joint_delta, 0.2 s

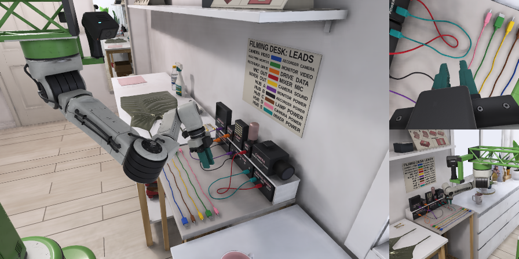R joints 62 71 -108 126 44 -101 124, 786 -106 917, 22 -36 -91, -85 -52 0, 21. Torso joints 460. Base. Camera 473 -799 1492, 30 82 -48, 94 -35 -1

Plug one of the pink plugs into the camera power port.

R523511488488517503556500 B500500500
